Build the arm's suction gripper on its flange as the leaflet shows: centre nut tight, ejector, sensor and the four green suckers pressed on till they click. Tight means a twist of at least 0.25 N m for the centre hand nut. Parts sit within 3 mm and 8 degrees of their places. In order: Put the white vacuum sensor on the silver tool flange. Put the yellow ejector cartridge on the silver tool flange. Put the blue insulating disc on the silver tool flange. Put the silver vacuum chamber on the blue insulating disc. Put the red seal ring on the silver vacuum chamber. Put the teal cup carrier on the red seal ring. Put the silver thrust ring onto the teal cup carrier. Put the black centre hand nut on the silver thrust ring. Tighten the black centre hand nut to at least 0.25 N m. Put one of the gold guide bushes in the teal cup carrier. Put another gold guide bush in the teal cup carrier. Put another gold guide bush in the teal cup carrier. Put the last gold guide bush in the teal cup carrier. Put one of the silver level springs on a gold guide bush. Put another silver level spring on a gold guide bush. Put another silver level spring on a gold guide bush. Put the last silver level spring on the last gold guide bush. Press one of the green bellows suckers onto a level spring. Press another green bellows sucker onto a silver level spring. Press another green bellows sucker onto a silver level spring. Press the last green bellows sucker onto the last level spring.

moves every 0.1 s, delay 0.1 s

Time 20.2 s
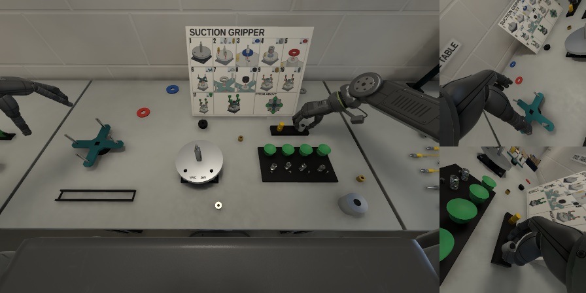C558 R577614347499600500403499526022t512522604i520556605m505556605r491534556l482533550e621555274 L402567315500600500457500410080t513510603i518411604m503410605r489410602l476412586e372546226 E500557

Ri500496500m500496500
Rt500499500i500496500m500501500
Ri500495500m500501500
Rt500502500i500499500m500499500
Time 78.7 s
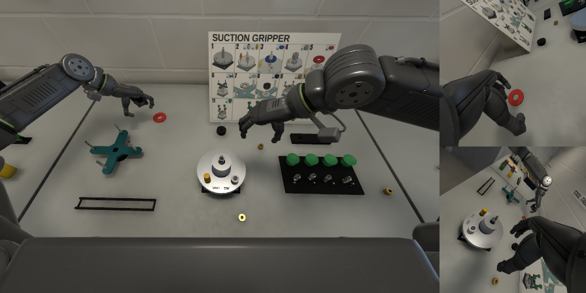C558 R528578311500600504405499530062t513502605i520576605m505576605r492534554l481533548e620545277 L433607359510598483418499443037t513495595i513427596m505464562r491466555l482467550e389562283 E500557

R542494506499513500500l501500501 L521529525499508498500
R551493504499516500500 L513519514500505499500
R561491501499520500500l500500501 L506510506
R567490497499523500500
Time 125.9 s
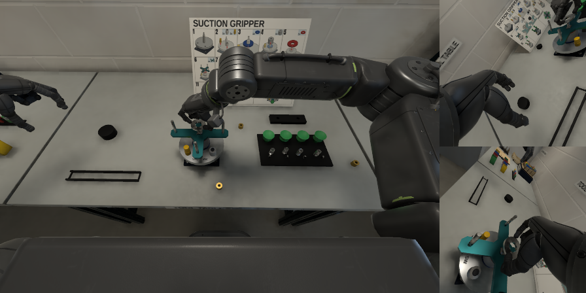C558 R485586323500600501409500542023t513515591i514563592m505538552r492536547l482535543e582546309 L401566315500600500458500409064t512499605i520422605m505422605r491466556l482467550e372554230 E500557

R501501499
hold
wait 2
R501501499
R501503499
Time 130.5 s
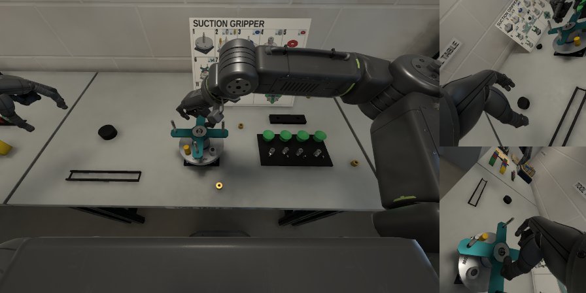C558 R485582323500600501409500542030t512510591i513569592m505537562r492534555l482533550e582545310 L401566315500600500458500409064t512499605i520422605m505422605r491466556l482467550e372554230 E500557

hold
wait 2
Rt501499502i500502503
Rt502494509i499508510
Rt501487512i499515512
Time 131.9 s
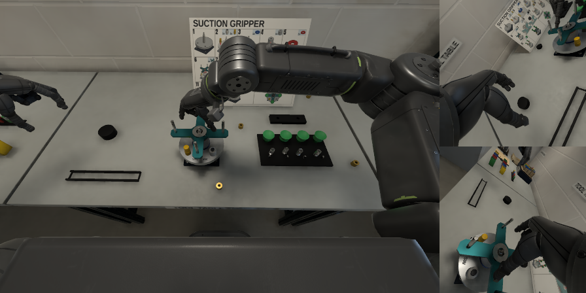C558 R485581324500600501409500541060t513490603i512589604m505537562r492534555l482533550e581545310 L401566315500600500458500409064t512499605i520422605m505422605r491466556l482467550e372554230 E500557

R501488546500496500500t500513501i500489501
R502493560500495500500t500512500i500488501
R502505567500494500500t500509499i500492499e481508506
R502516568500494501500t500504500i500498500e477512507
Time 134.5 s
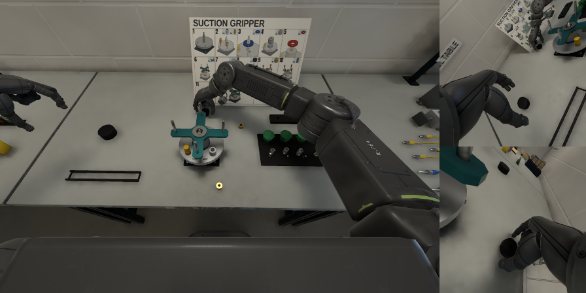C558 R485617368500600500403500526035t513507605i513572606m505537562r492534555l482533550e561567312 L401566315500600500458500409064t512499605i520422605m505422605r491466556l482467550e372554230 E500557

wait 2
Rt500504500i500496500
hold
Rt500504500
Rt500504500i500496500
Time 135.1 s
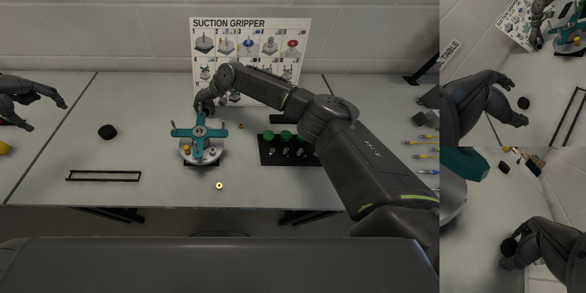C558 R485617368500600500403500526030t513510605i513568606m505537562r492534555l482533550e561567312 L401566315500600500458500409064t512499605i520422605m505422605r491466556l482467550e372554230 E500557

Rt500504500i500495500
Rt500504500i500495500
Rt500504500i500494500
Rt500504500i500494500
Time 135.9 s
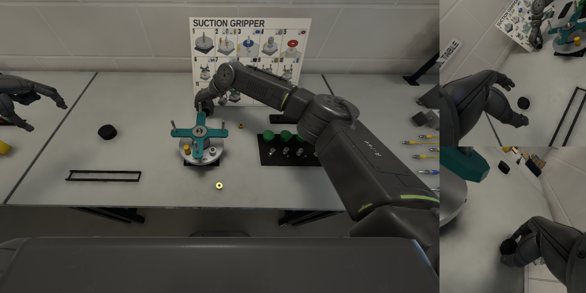C558 R485617368500600500403500526022t513515605i513560606m505537562r492534555l482533549e561567312 L401566315500600500458500409064t512499605i520422605m505422605r491466556l482467550e372554230 E500557

Rt501513497i501489497r500500497
R501499499t501515497i501487497m500500497l501500498
R501497499r500500498l501500498
R501493499t501513497m500500497r500500498
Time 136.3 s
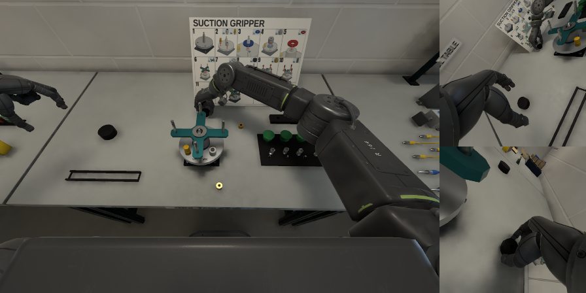C558 R485617368500600500403500526020t513516604i512560605m506537558r492534552l483533547e561567312 L401566315500600500458500409064t512499605i520422605m505422605r491466556l482467550e372554230 E500557

R501486499e501490502
R501477499500499500500t501513498m500500497r499500498l500500498
R501465497500498500500
R501452494500497500500m500500498r500500498l500500498
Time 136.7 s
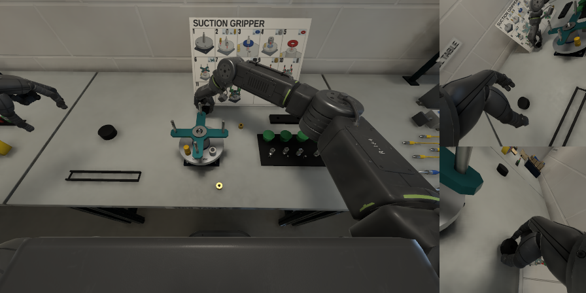C558 R485611368500600500403500525020t513516604i512560605m506537555r492534550l482533545e562563312 L401566315500600500458500409064t512499605i520422605m505422605r491466556l482467550e372554230 E500557

R501441489500497500500
R501436484500497500500m500501498r500501498l500501499
R501434479500496500500e512467501
R501434475500496500500e512467500
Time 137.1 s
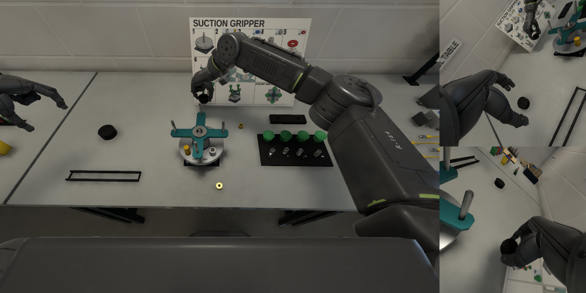C558 R485591364500600501402500522021t513516605i512560605m506538553r492534548l482534543e565554313 L401566315500600500458500409064t512499605i520422605m505422605r491466556l482467550e372554230 E500557

R502437470500495500500e512468499
R501441463499495500500e512470498
R502450455499495500500
R502461445499495500500
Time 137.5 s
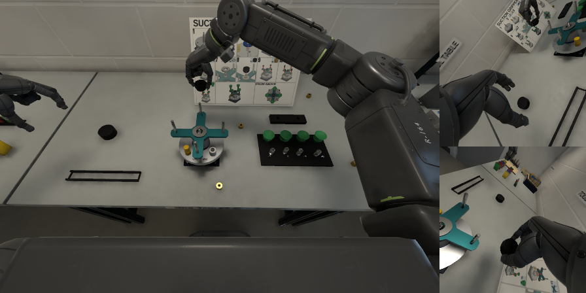C558 R485572353500600501401500517021t513516605i512560605m506538553r492535547l482534543e570544313 L401566315500600500458500409064t512499605i520422605m505422605r491466556l482467550e372554230 E500557

R502476438499496500500
R502489433499496500500
R502505437499496500500e519499494
R502523446499496500500e516507495
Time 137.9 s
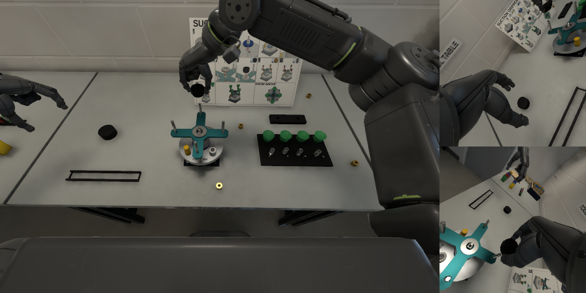C558 R485567334500600501401500512021t513516605i512560605m506538553r492535547l482534543e578542311 L401566315500600500458500409064t512499605i520422605m505422605r491466556l482467550e372554230 E500557

R501535461499496500500
R501539477
R501533488499498500500
R501523495
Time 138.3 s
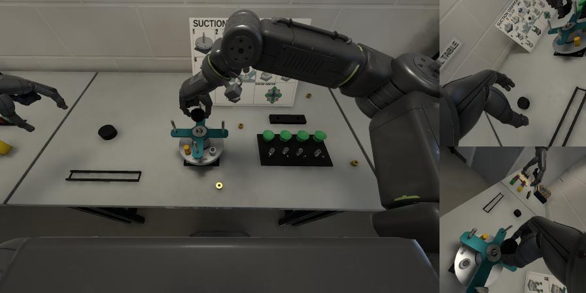C558 R486578324500600501400500509021t513516605i512560605m506538553r492535547l482534543e581546310 L401566315500600500458500409064t512499605i520422605m505422605r491466556l482467550e372554230 E500557

R501514497
R501507498
hold
R501502499
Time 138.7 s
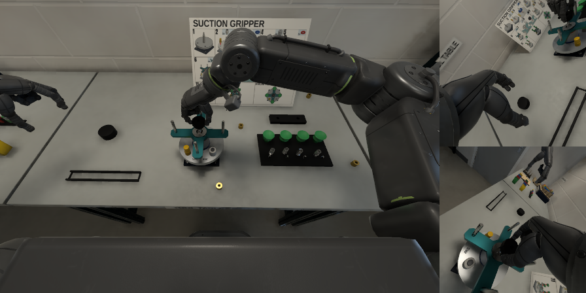C558 R486582324500600500400500509021t513516605i512560605m506538553r492535547l482534543e581548310 L401566315500600500458500409064t512499605i520422605m505422605r491466556l482467550e372554230 E500557

hold
R501500499t500514497r500501499l500501499
hold
hold
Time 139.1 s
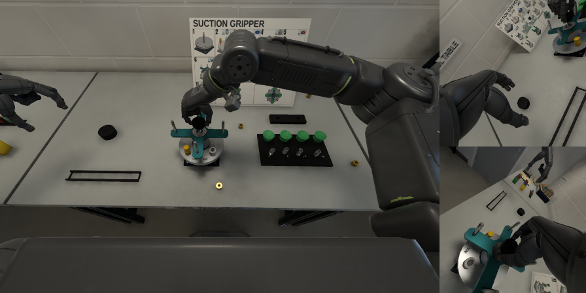C558 R486582324500600500400500509021t512516605i512560605m506538553r492535547l482535543e581549310 L401566315500600500458500409064t512499605i520422605m505422605r491466556l482467550e372554230 E500557

hold
R500499499
R500500499
R500502499
R500504499
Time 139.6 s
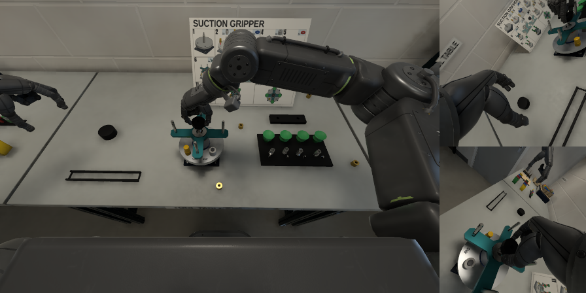C558 R485583324500600500400500508021t512516604i512560605m506538553r492535547l482535542e581549310 L401566315500600500458500409064t512499605i520422605m505422605r491466556l482467550e372554230 E500557

R501505499
R501505499
R501505499
R501505499
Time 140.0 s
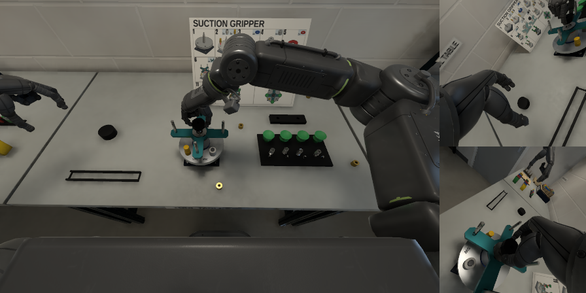C558 R485584324500600500400500508021t512516604i512560605m506538553r492535547l482535542e581550310 L401566315500600500458500409064t512499605i520422605m505422605r491466556l482467550e372554230 E500557

R501506498
R501506498
R501505499
R501504499
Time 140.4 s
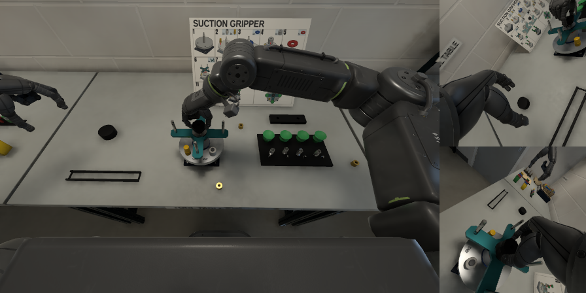C558 R485586324500600500400500508021t512516604i512560605m506538553r492535547l482535542e581551310 L401566315500600500458500409064t512499605i520422605m505422605r491466556l482467550e372554230 E500557

R501504499
R501503499
R501502499
hold
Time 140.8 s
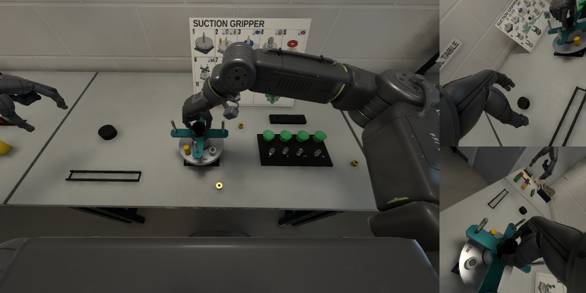C558 R485587324500600500400500508021t512516604i512560605m506538553r492535547l482535542e581552310 L401566315500600500458500409064t512499605i520422605m505422605r491466556l482467550e372554230 E500557

hold
R501501500500516500500t501515497i502484496r500501500
R501501500500532500500t502516497i503483496
R501501500500545500500
R500501501501550501500
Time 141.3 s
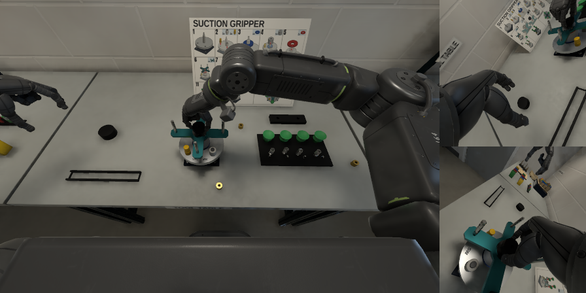C558 R485588324501600500404501528020t512517604i513560605m506538553r492536547l482535542e582550310 L401566315500600500458500409064t512499605i520422605m505422605r491466556l482467550e372554230 E500557

R500500501501552501500e483480506
R500500501501550501500e478465506 Le500500501
R501500500501536501500
R501500500501521501500e488478502
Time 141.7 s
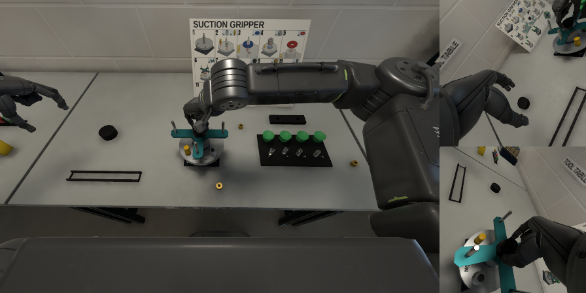C558 R485588324500600499433501574020t512516604i513560606m506538553r492536547l482535542e576542311 L401567315500600500458500409064t512499605i520422605m505422605r491466556l482467550e372554230 E500557

hold
hold
hold
hold
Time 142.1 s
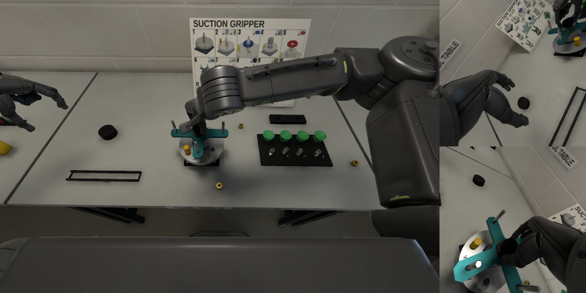C558 R485588325500600500442500582020t512516605i513560606m506538553r492536547l482535542e575539311 L401566315500600500458500409064t512499605i520422605m505422605r491466556l482467550e372554230 E500557

hold
R503501499500498500500t502508499i500492499
R504501499500493500500t501500500i500499500e506494497
R504501499500475499500t500499500i500501500
R503501499500456499500t499498500i500501500
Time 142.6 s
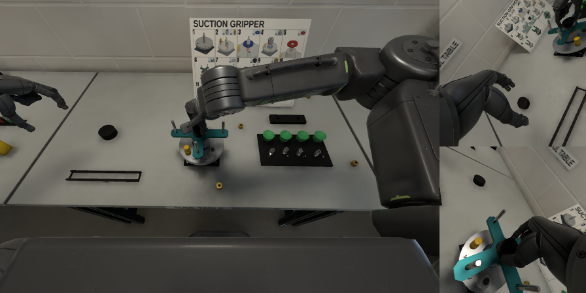C558 R485588324500600500439500579022t513515605i513562606m506538553r492536547l482535542e577538311 L401566315500600500458500409064t512499605i520422605m505422605r491466556l482467550e373554230 E500557

R503500499500441500500t499497500i501501500
R502499499500434501500t499497500i500501500
R501498499500432502500t500496500i500503499m500499504r500499503l500499503
R500497500499431503500t501498500i500503499m500498506
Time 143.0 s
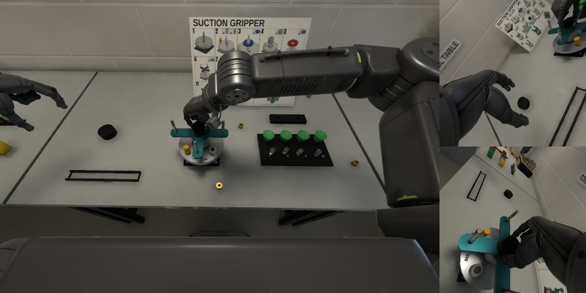C558 R486588324503600500404503528027t512513605i513566606m506538553r492536547l482535542e582541309 L401566315500600500458500409064t512499605i520422605m505422605r491466556l482467550e372554230 E500557

R499497500499431503500m500498506r500498506l500498505e475525510
R500498499498434503500i500501500m500500505l500499503e467515511
R500498498499452503500i499499500m500500504r500500503
R500498498499472502500r500500502l501500501
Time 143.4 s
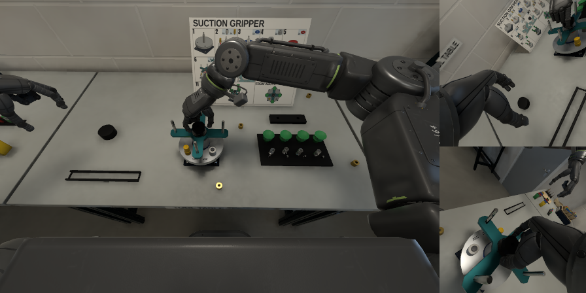C558 R486588325501600500410501456029t513511605i513568605m506536560r492534553l482533547e574548312 L401566315500600500458500409064t512499605i520422605m505422605r491466556l482467550e372554230 E500557

Rr500500502l501500503
Rl500500501
Rl500500502
Rr500500501
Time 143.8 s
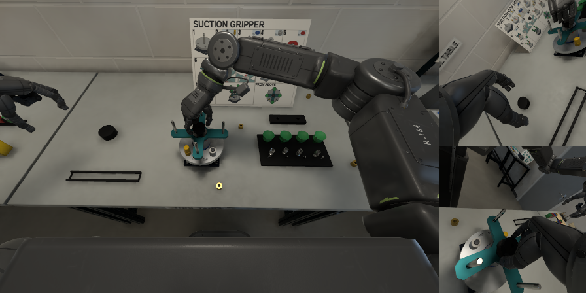C558 R486588324500600500419500442028t513511605i512567605m506536562r492534555l482533549e572548313 L401566315500600500458500409064t512499605i520422605m505422605r491466556l482467550e372554230 E500557

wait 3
R501500499
hold
hold
R501500499500501500500t500505500i500495500
R501499499500502500500
R501499499500503500500t500505500i500495500
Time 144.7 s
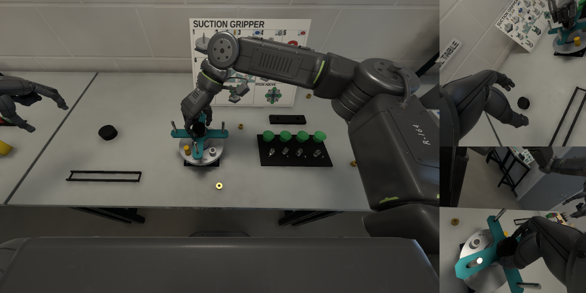C558 R486588324500600500418500442025t513513605i512565605m506536562r492534556l482533550e572548312 L401567315500600500458500409064t512499605i520422605m505422605r491466556l482467550e372554230 E500557

R501499499501506500500t500505500i500498500
R501500500501522500500t500504500i501500500e514489496
R501500500501541500500t500501500i501498500
R502500499501556500500t501506499i501492499r500500499l500500499
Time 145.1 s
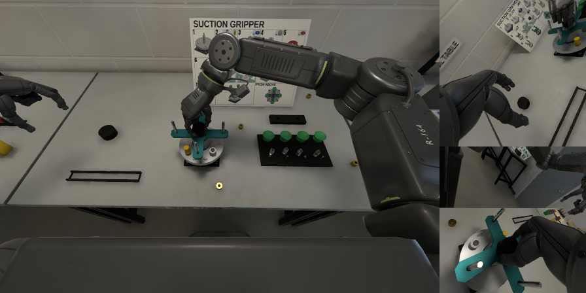C558 R486588325501600500411501455021t512517605i513564605m506536562r492534556l482533550e576545311 L401566315500600500458500409064t512499605i520422605m505422605r491466556l482467550e373554230 E500557

R502499498500564501500t501511497i501485497m500500498r500500497l500500498
R501498497500568502500t502514496i502483496m500500497l501500498
R501498498501569503500i501483496l501500498
R500498498501570503500t502513497i501483496m500500497r500500498l501500498
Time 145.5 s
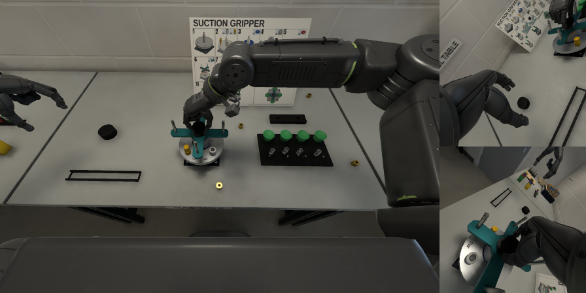C558 R486588325503600500403503523018t512519604i513563605m506536560r492534553l482533548e581533308 L401566315500600500458500409064t512499605i520422605m505422605r491466556l482467550e372554230 E500557

R500497499502567503500i501484497m500500497r500500498e475479504
R500497499502549503500r500500498l500500498
R500497500503528502500m500500497r499500498l500500498
R501497500502512501500
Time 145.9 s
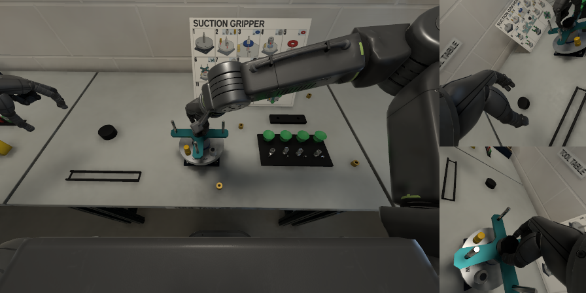C558 R486589324500600499437501578019t512518604i513562605m506536557r492534551l483533546e575529309 L401566315500600500458500409064t512499605i520422605m505422605r491466556l482467550e373554230 E500557

Rt503514497m500500497r500500498l500500498
hold
hold
Rt502515497m500501499r500501499l500501499
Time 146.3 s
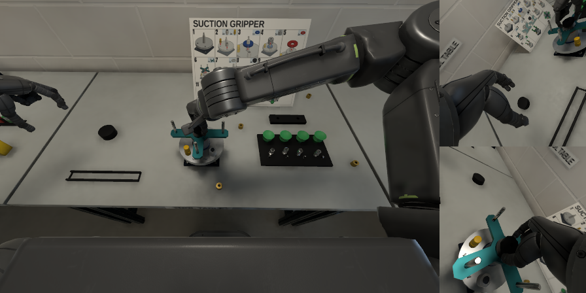C558 R486588325500600500442500582019t513517604i513561605m506536553r492534549l482533544e574528309 L401566315500600500458500409064t512499605i520422605m505422605r491466556l482467550e372554230 E500557

hold
hold
R500497499
Rm500501500r499501499l500501499
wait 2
R501497498500498500500t501508499i501493499
R501497498500493500500t500501500i500501500m500499500r501499501l500499501
R501498498500475500500t500499500
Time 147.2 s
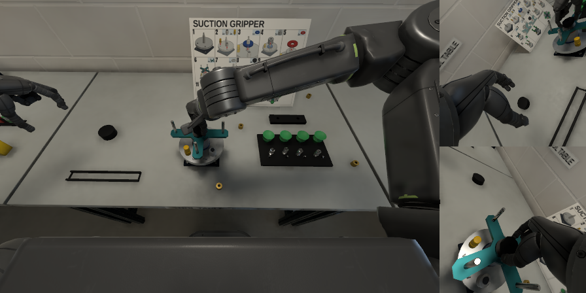C558 R486588325500600500441500581021t513516605i513561606m506538553r491536547l482535543e574528309 L401566315500600500458500409064t512499605i520422605m505422605r491466556l482467550e372554230 E500557

R501499498499456500500t500499500i500501500
R502500499499442500500t500498500i500501500
R502499500500435501500t500497500i501502500
R501499500500432502500t500496500i501503500m500500504r500500502l500500501
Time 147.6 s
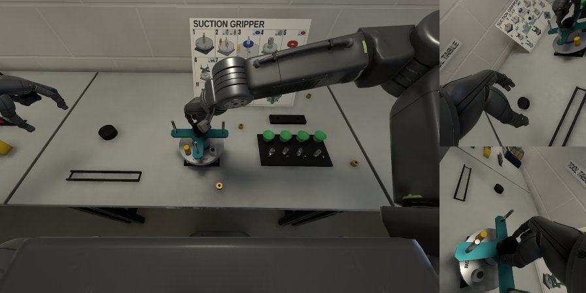C558 R486588324502600499411502545024t513515605i512565606m506537553r492535548l481534544e581532308 L401566315500600500458500409064t512499605i520422605m505422605r491466556l482467550e372554230 E500557

R500498500500431502500i500503500m500499506r500498503l500500503
R500499499499431502500m500499506r499499505
R500499498498434503500i499500500m500500505l501499504
R500498498498451503500m500500504r500500502l501499503e472520509
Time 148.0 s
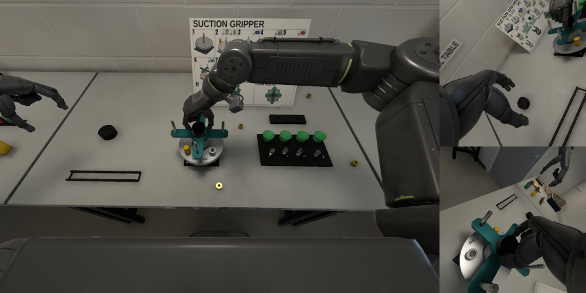C558 R486588325502600501404502472028t513511605i513568606m506536559r492533552l481534546e576544311 L401566315500600500458500409064t512499605i520422605m505422605r491466556l482467550e372554230 E500557

Ri500499500r500500502
Rl500500502
R501499498500496500500
Rr500501501
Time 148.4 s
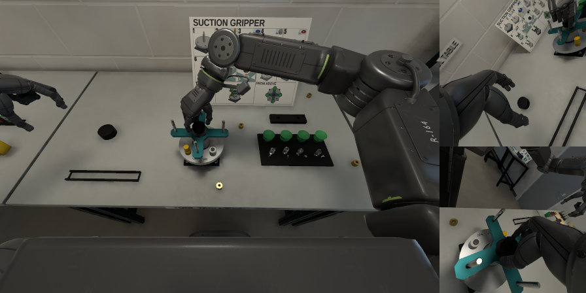C558 R486587325499600500418499443028t513511605i512567606m506536562r492533554l482533549e572545312 L401565315500600500458500409064t512499605i520422605m505422605r491466556l482467550e373554230 E500557

hold
hold
R501500499500501500500t499505500i500495500
R501500499500502500500
R501500499500503500500t500505500i500495500
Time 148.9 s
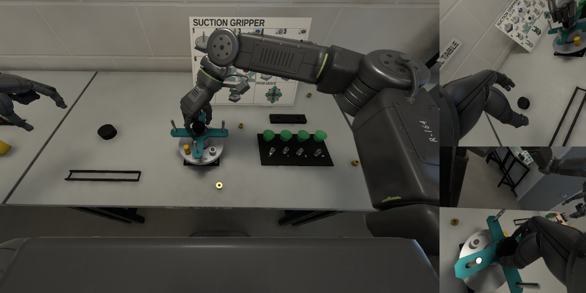C558 R486587325500600500418500442025t513513605i512565606m506536562r492534555l482533550e572545312 L401565315500600500458500409064t512499605i520422605m505422605r491466556l482467550e372554230 E500557

R501499499501506500500t500505500i500496500
R501499499501522500500t500504500i500499500
R501500499501541500500t500502499i500496499
R502500499500556500500t501507498i501490498m500500499r500500499l500500499e527471489
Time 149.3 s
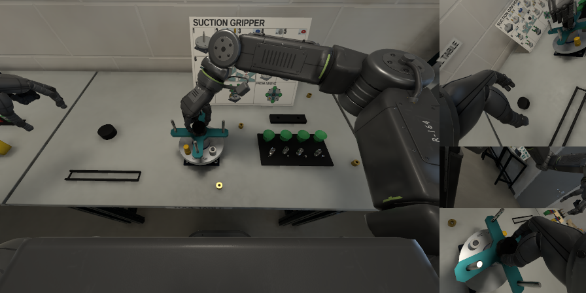C558 R486587325500600500411501454021t512517605i512563606m506536562r492534555l482533550e576543311 L401565315500600500458500409064t512499605i520422605m505422605r491466556l482467550e373554230 E500557

R502499498500564501500t502513497i502484496m500500497r500500497l501500498
R501498498500567502500t502514497i502482496
R501498498501567502500m500500497l501500498
R501498498501568502500m500500497r500500498l500500498
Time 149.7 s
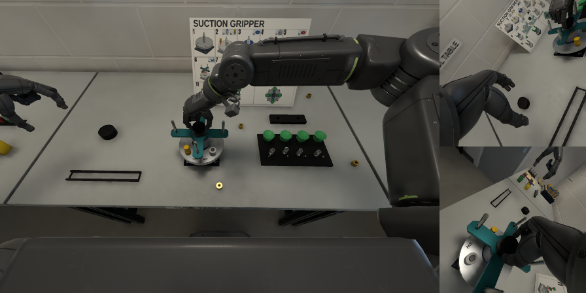C558 R486588325502600500403502523019t512518604i513562605m506536559r492534553l483533548e580530308 L401566315500600500458500409064t512499605i520422605m505422605r491466556l482467550e372554230 E500557

R501498499502567502500r500500498
R500497499502551503500m500500497r500500498l500500498
hold
Rm500500497r500500498l500501498
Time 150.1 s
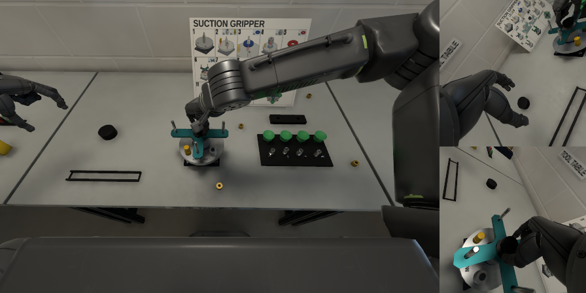C558 R486588324500600499437501578019t512518604i512562605m506536556r492534551l482533546e575525308 L401566315500600500458500409064t512499605i520422605m505422605r491466556l482467550e373554230 E500557

R501498499
hold
Rt503514497m500501499r500501498l500501498
hold
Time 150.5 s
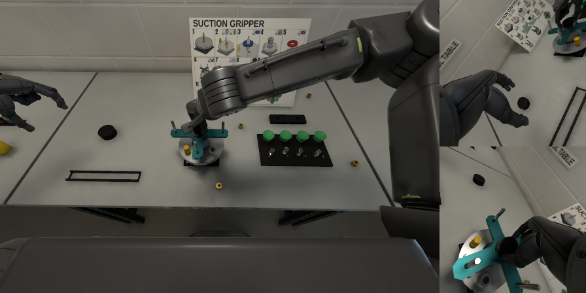C558 R486588324500600500442500581019t512517604i512562605m506537553r492534548l482534544e574525309 L401566315500600500458500409064t512499605i520422605m505422605r491466556l482467550e372554230 E500557

Rt502508499i501491499r500500499l500500499
R501498499501498500500t500501500i500499500m500499501r500499501l500500501e499496499
R501499499500487500500t500499500i500501500
R501499499500467499500t500499500i500501500l500500501
R501500499500450499500t500498500i500502500
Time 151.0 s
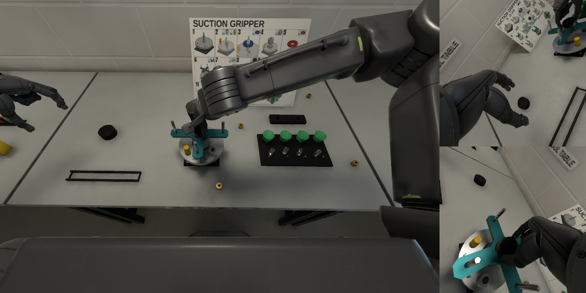C558 R486588324500600500436500577022t512516604i512563606m506536554r492534549l482535544e576525308 L401566315500600500458500409064t512499605i520422605m505422605r491466556l482467550e373554230 E500557

R502499499500440500500t500497500i500502500
R502499500500436501500t500496500i501503500
R501498500500434502500i501503500
R500498500499432503500
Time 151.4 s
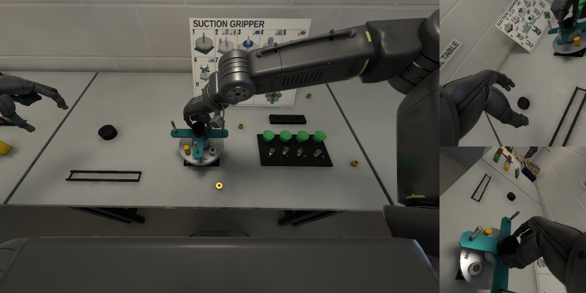C558 R486588324503600500403503523026t512513604i513567606m506536554r492534549l482534544e580532308 L401566315500600500458500409064t512499605i520422605m505422605r491466556l482467550e372554230 E500557

R500499499498430503500i500500499m500500501r500500501l500500501
R499499498498438503500m500500505r500500503l500500502
R500498497498457503500t501500500l501499504
R500498497m500500505r500499503
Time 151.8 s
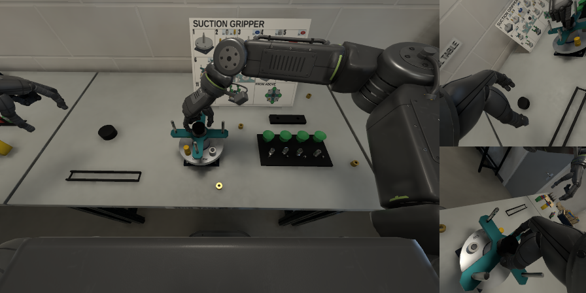C558 R486588325501600501412501453028t512511604i513567605m506536557r492533551l481534546e573544312 L401566315500600500458500409064t512499605i520422605m505422605r491466556l482467550e372554230 E500557

R501499498m500501504r500501503l500499502e492499502
Rr500501503l500500501e496498501
Rl500500501
Ri500500501r500500502l500500501
